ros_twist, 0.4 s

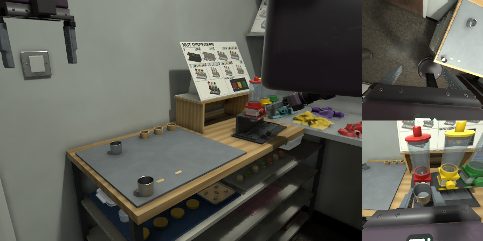R 276 -584 160, 88 -10 -46, -12 -99 -1, 44. L 519 202 388, 0 0 -100, 0 -100 0, 110. Base. Camera 21 451 411, 55 -78 -30, -82 -57 -1

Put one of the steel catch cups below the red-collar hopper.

right_twist: {linear: {x: -0.001, y: -0.003, z: -0.185}, angular: {x: 0.00, y: 0.00, z: 0.00}}
right_gripper: {position: 0.038}
left_twist: {linear: {x: 0.002, y: -0.001, z: -0.001}, angular: {x: 0.00, y: 0.00, z: 0.00}}
left_gripper: {position: 0.110}
cmd_vel: {linear: {x: 0.000, y: 0.000}, angular: {z: 0.000}}
